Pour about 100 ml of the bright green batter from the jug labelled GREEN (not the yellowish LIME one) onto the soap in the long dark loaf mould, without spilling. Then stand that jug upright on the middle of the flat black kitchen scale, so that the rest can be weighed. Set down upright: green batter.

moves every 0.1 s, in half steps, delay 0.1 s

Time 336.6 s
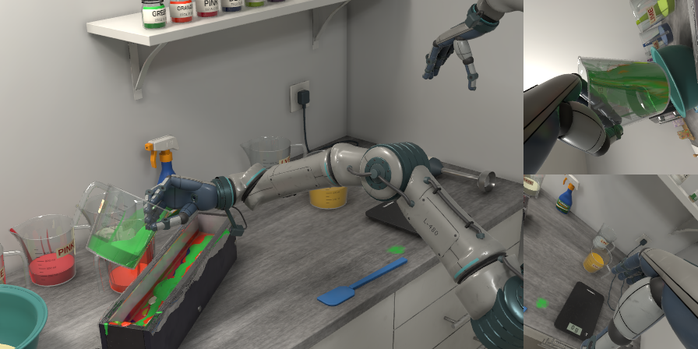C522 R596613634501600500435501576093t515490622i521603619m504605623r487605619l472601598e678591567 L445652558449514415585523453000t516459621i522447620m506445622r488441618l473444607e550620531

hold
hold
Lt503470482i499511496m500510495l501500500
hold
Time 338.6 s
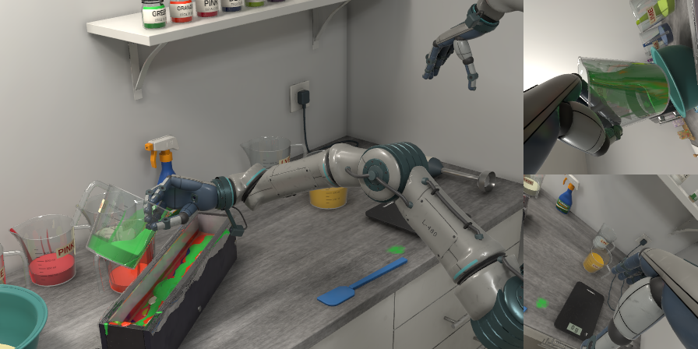C522 R596613634501600500435501576093t515490622i521603619m504605623r487605619l472601598e678591567 L445652558449514415585523453000t515460621i521447620m504445622r488441618l473444607e549620530

hold
hold
hold
hold
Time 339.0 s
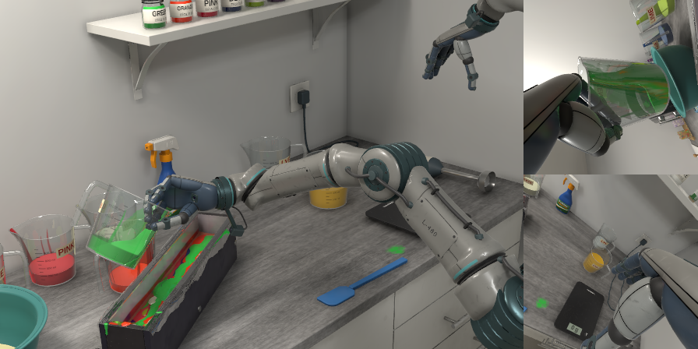C522 R596613634501600500435501576093t515490622i521603619m504605623r487605619l472601598e678591567 L445652558449514415585523453000t515460621i521447620m504445622r488441618l473444607e549620530

Ll499500500
L503498499
L508498503502502497500
L519496508506504495500
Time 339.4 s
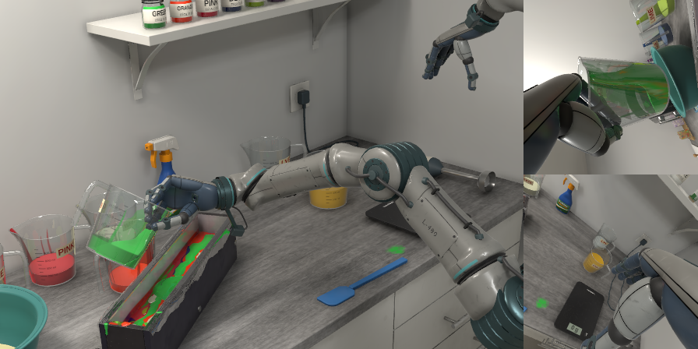C522 R596613634501600500435501576093t515490622i521603619m504605623r487605619l472601598e678591567 L445652558449515415585523453000t515460621i521447620m504445622r488441618l472444607e549620530

L530496513508506491500
L541494518512508486500
L549492524516512484500
L557492527516514480500
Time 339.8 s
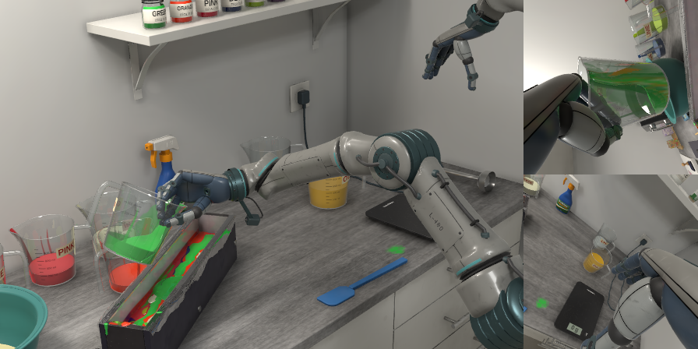C522 R596613635501600500435501576093t515490622i521603619m504605623r487605619l472601598e678591567 L452652562446525420584519449000t515460621i521447620m504445622r488441618l472444607e553614528

L561494528518514478500t502470482l501499500
L560494529518514478500e515460464
L562496530516514477500
L563496532514516476500
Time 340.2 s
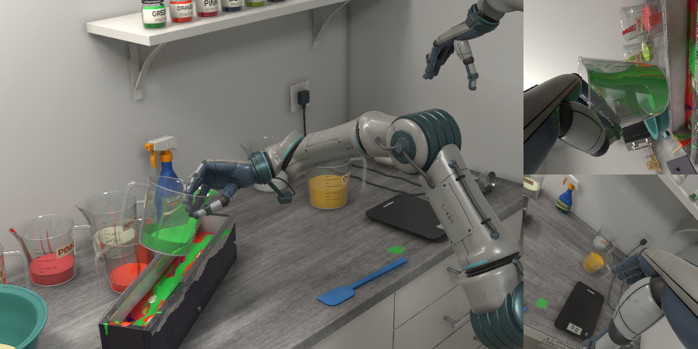C522 R596613634501600500435501576093t515490622i521603619m504605623r487605619l472601598e678591567 L465651569443544431580513442000t515460621i521448620m504445622r488441618l473443607e559604521

L565500535513520477500
L569506538512522479500
L572510540509526480500e504480466
L574514544506530480500e498482464
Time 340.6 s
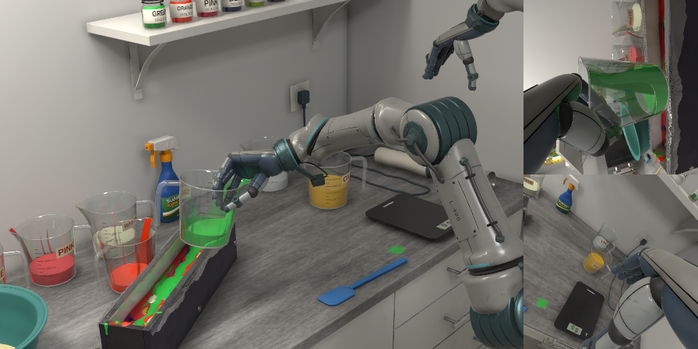C522 R596613634501600500435501576093t515490622i521603619m504605623r487605619l472601598e678591567 L480653578441559445572506430000t515460621i521447620m504445622r488441618l473442607e562597514

L573516546505532482500e498486472
L574518548506532485500e499490480
L576518552504532488500e501494488
L575518557501534491500e501500498
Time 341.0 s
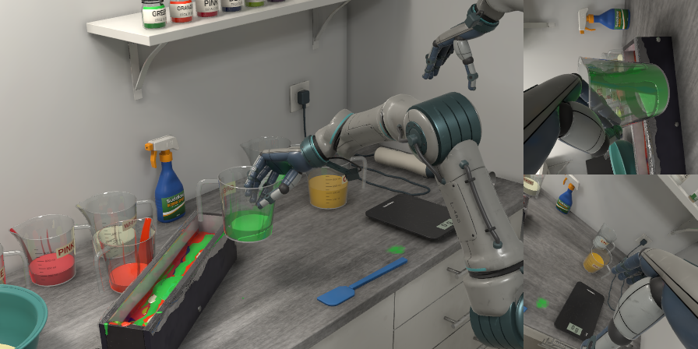C522 R596613634501600500435501576093t515490622i521603619m504605623r487605619l472601598e678592567 L496657589438568462553501415000t515460621i521447620m504445622r488441618l473442607e562594508

L579520562502534494500e501502506
L579522565501536496500
L578522566501536498500
L578524566501534498500
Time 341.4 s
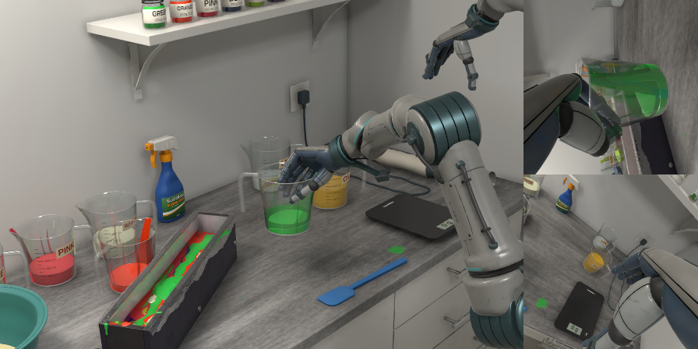C522 R596613634501600500435501576093t515490622i521603619m504605623r487605619l472601598e678591567 L513661603433571479529499404000t515460621i521447620m504445622r488441618l473442607e563595509

L582524568500536500500e502514526
L577522568502536501500
L575522567503536499500
L575522567501536498500
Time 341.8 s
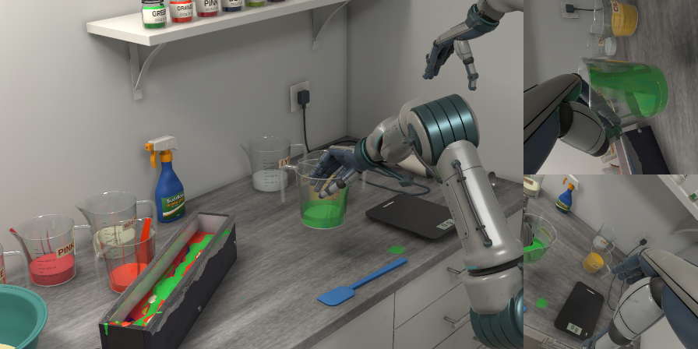C522 R596613635501600500435501576093t515490622i521603619m504605623r487605619l472601598e678592566 L531667619429570498502499400000t515459621i521447620m504445622r488441618l473442607e564597515

L574518568501534498500e497526537
L578518571501532498500e496532541
L575516571502530501500e500536542
L574516573502530501500e505540545
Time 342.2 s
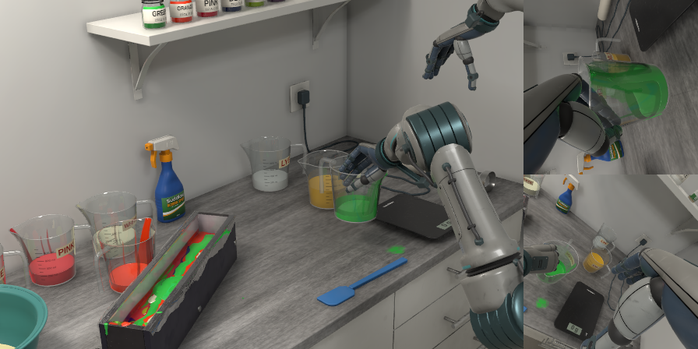C522 R596613635501600500435501576093t515490622i521603619m504605623r487605619l472601598e678592566 L547671635431571515477499403000t515460621i521447620m504445622r488441618l473442607e564603523

L575514574501528498500e506546548
L574512573501526498500e508552549
L573512574503526499500e511560551
L567512568503524499500
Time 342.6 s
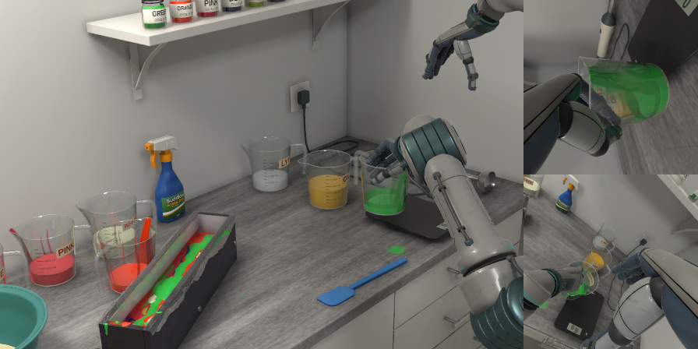C522 R596613634501600500435501576093t515490622i521603619m504605623r487605619l472601598e678592566 L564674652436571529457498410000t515460621i521447620m504445622r488441618l473442607e566614534

L562512562503520499500
L551510552502514501500
L539508539502510501500
L526504525
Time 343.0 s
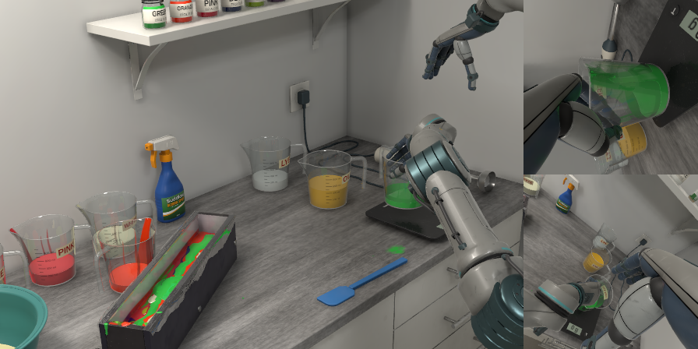C522 R596613635501600500435501576093t515490622i521603619m504605623r487605619l472601598e678592566 L577677665440571537446498416000t515459621i521447620m504445622r488441618l473442607e570627544

L515502513
L508500506
L501500503501502498500
hold
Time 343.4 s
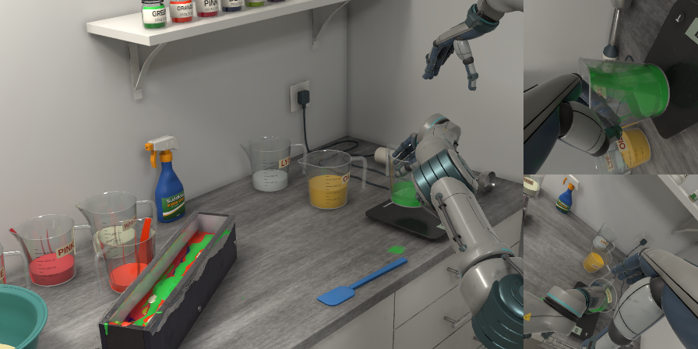C522 R596613634501600500435501576093t515490622i521603619m504605623r487605619l472601598e678592566 L580677668441571539445499417000t515459621i521447620m504445622r488441618l473442607e574632546

hold
hold
L501498498
hold
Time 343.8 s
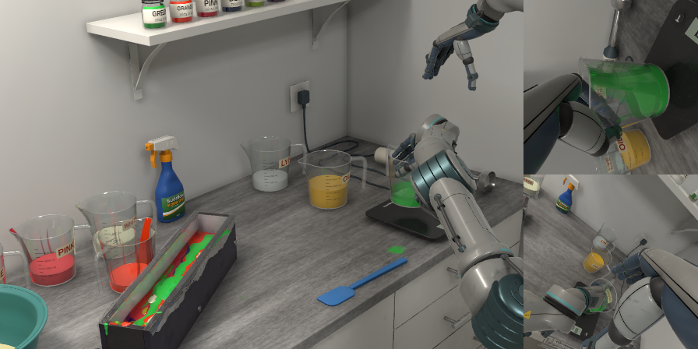C522 R596613635501600500435501576093t515490622i521603619m504605623r487605619l472601598e678592567 L580677668441571539444499417000t515459621i521447620m504445622r488441618l473442607e574633547

L501502498
L501508498
L502514497501500498500
L505522493502500497500
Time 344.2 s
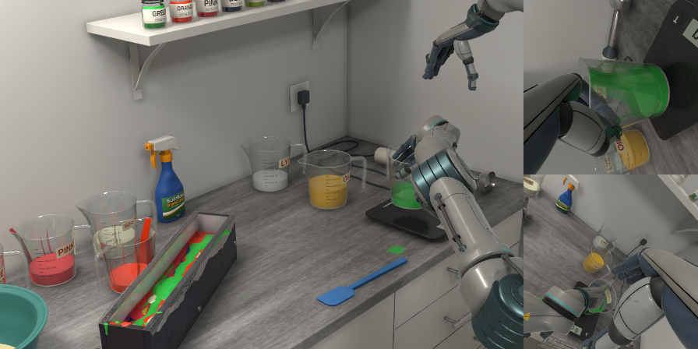C522 R596613635501600500435501576093t515490622i521603619m504605623r487605619l472601598e678592567 L580679668441571539444500417000t515459621i521447620m504445622r488441618l473442607e574632546

L505524493l499499500
L505524496502500497500
L505520496
L502516497
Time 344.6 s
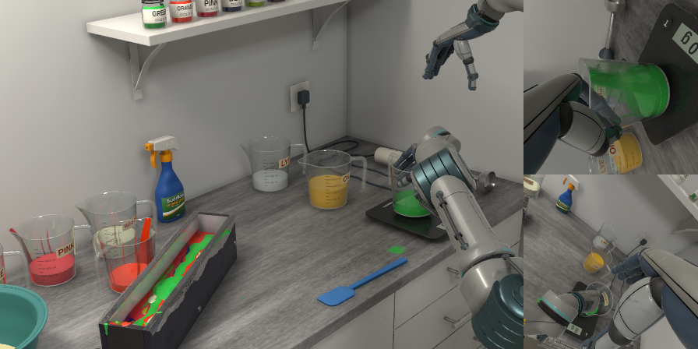C522 R596613634501600500435501576093t515490622i521603619m504605623r487605619l472601598e678592567 L581684667443572540444502417000t515459621i521447620m504445622r488441618l472442607e573631546

L501510498
hold
L500502500
hold
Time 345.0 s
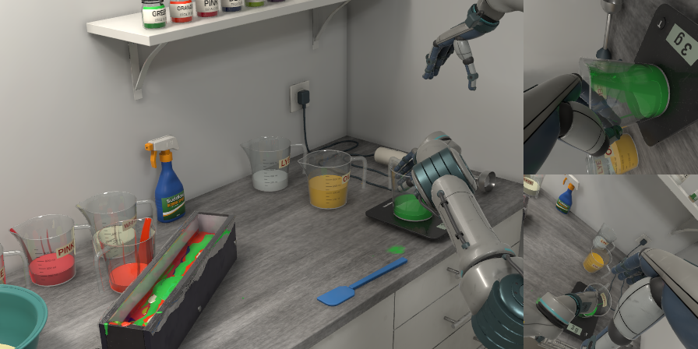C522 R596613635501600500435501576093t515490622i521603619m504605623r487605619l472601598e678592567 L581686666443572540444502417000t515459621i521447620m504445622r488441618l472441607e574631546

Lt503470483m501509496r500501500l501499500
hold
hold
Lt502470482m501511495r500502499l500499500
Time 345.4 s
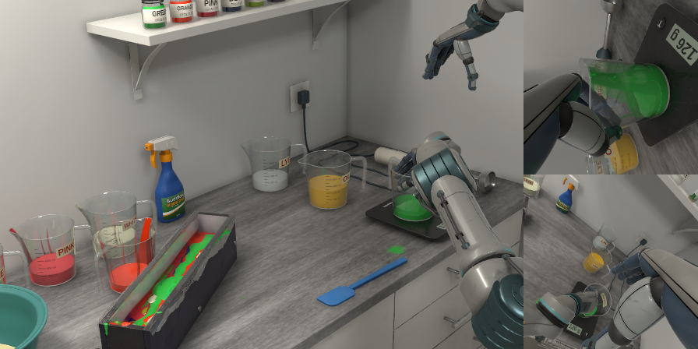C522 R596613634501600500435501576093t515490622i521603619m504605623r487605619l472601598e678592567 L581686666443572540444502417000t515460621i521447620m504445622r488441619l473441607e574632546

hold
hold
hold
hold
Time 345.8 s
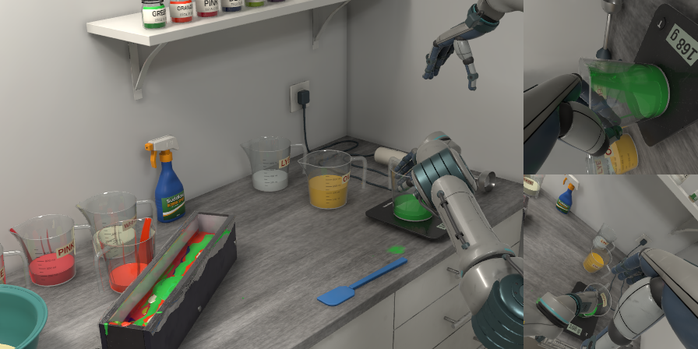C522 R596613634501600500435501576093t515490622i521603619m504605623r487605619l472601598e678592567 L581686666443572540444502417000t515460621i521448620m504445622r487441618l472440607e574632546

Lt502475487i500509497m501508496r500501500l500499500
Lt500490496i500503499m500503499r500501500
Lt500501500i500499500m500499500r500499500
Lt500503500i500497501m500497500r500497500l500497500
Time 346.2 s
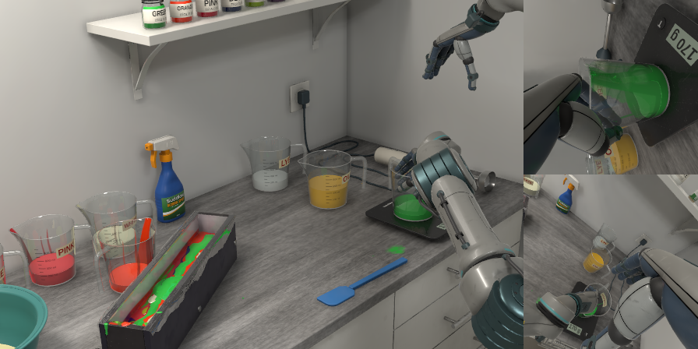C522 R596613634501600500435501576093t515490622i521603619m504605623r487605619l472601598e678592567 L581686666443572540444502417000t515461622i521447620m504445622r487441618l472439607e574632546

Lt500504499i500495501m500495500r500496500l500495500
Lt500514499i500485502m500485500r500487501l499488500
Lt500520500i500474501m500483500r500480501l500482499
Li499474500
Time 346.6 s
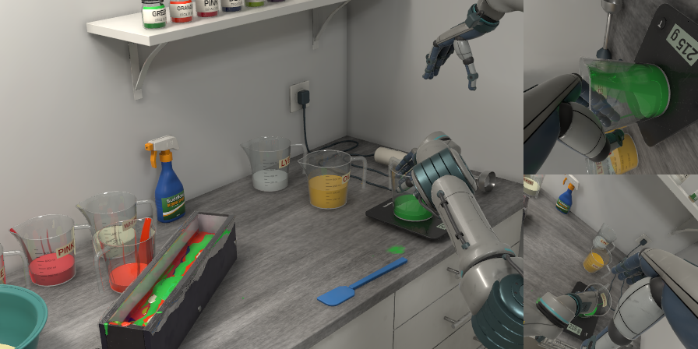C522 R596613634501600500435501576093t515490622i521603619m504605623r487605619l472601598e678592567 L581686666443572540444502417019t515470621i521437623m504435623r487432619l472430608e574632546

Lt500509501i499483498m500491500r500493500l501494500
Li500498500r500501500l500499500
Li501505500r500502500
L503494499i501506501
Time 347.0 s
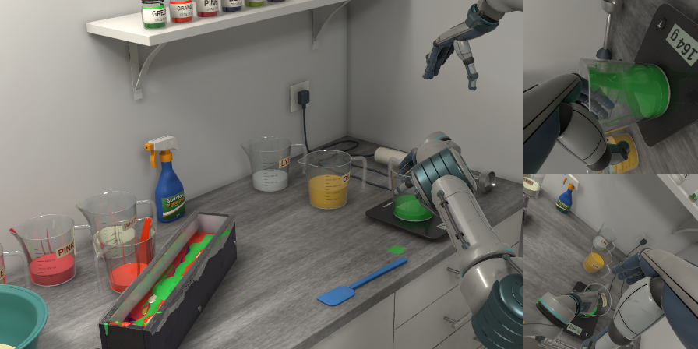C522 R596613634501600500435501576093t515490622i521603619m504605623r487605619l472601598e678592567 L581686666443572540444502417047t515482622i521418622m504423623r487421619l472420607e574632546

L504488498
L505476496e495492497
L506464495e493486493
L508456491e495478489
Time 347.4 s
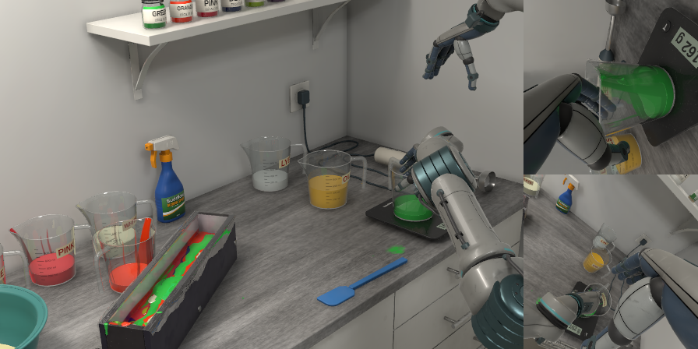C522 R596613635501600500435501576093t515490622i521603619m504605623r487605619l472601598e678592567 L582682666443572540444502417045t515482622i521422623m504423623r487422619l472420607e573630546

L509450487e497470486
L505452475e493458478
L502460462e487448469
L496466446e482438459
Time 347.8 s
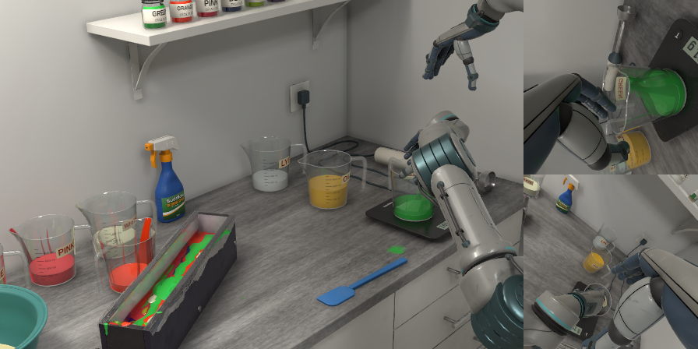C522 R596613635501600500435501576093t515490622i521603619m504605623r487605619l472601598e678592567 L584672661443572540444502417045t515482622i521422623m504423623r487422619l472420607e572623542

L491472433e481430446
L485482424e482432439
L480486416e482434434
L477492414e484442431
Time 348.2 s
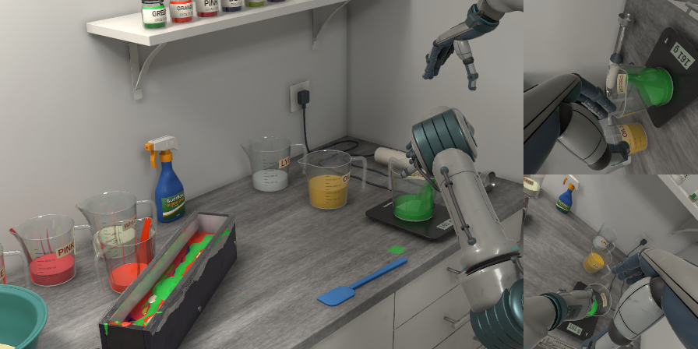C522 R596613634501600500435501576093t515490622i521603619m504605623r487605619l472601598e678592567 L582667646443571541444502417045t515482622i521422623m504423623r487422619l472420607e569609531

L475494417e488450433
L477496424e488460436
L481496433e488468443
L485500451e491480460
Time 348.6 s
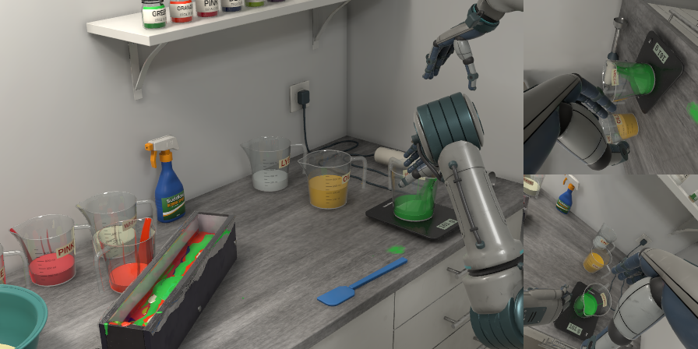C522 R596613634501600500435501576093t515490622i521603619m504605623r487605619l472601598e678592567 L577665629443571541444503417045t515482622i521422623m504423623r487422619l472420607e567597516

L490500469e493488475
L496502488
hold
L500502500
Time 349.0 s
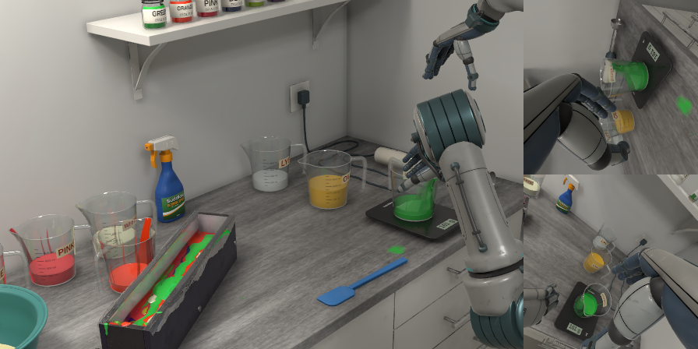C522 R596613634501600500435501576093t515490622i521603619m504605623r487605619l472601598e678591567 L575665623443571541444502417045t515482622i521422623m504423623r487422619l472420607e565594509

hold
hold
hold
hold
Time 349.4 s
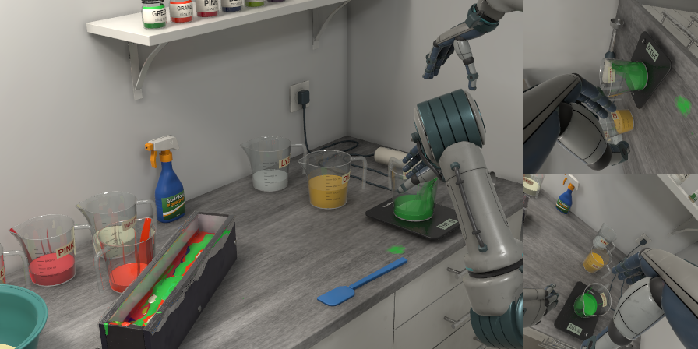C522 R596613634501600500435501576093t515490622i521603619m504605623r487605619l472601598e678591567 L575665623443572540444502417045t515482622i521422623m504423623r487422619l472420607e565594509

hold
hold
hold
hold
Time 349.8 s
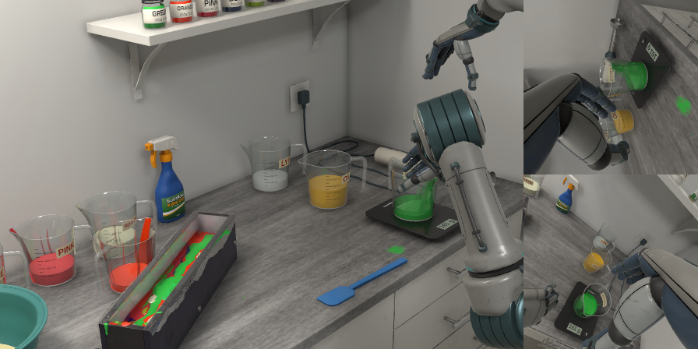C522 R596613634501600500435501576093t515490622i521603619m504605623r487605619l472601598e678591567 L575665623443572540444502417045t515482622i521422623m504423623r487422619l472420607e565594509

hold
hold
hold
hold
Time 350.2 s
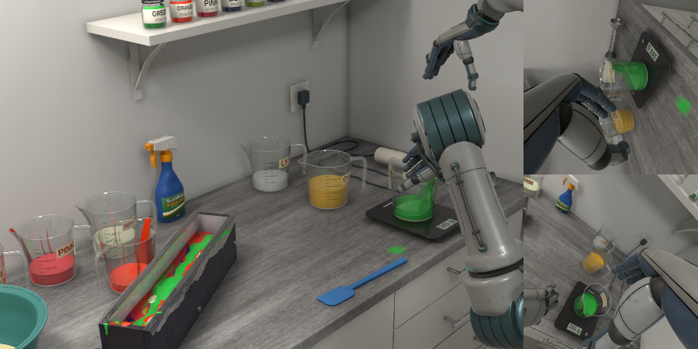C522 R596613634501600500435501576093t515490622i521603619m504605623r487605619l472601598e678591567 L575665623443572540444502417045t515482622i521422623m504423623r487422619l472420607e565594510

hold
hold
hold
hold
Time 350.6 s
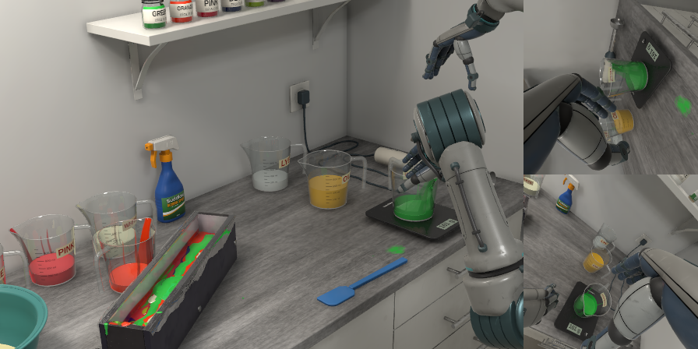C522 R596613634501600500435501576093t515490622i521603619m504605623r487605619l472601598e678591567 L575665623443572540444502417045t515482622i521422623m504423623r487422619l472420607e565594510

done
